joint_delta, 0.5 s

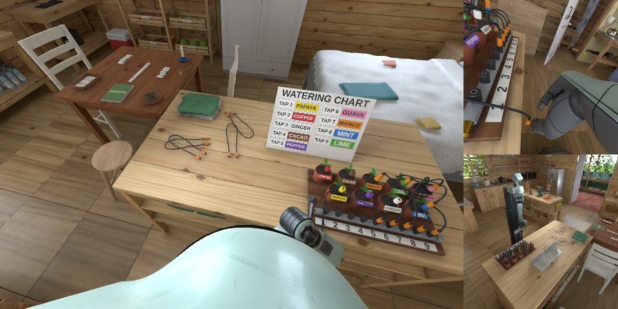R joints 27 -14 136 -37 -101 78, 326 -258 843, 25 -11 -96, -41 -91 0, 11, tips 20 34 149, 21 77 150, 8 52 90, -14 48 79. Torso joints 602. Base. Camera 102 18 1575, 59 15 -79, 25 -97 0

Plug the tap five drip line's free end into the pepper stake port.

R511492487518534476501t500500500i500500500m500500500r500500500 B500500500
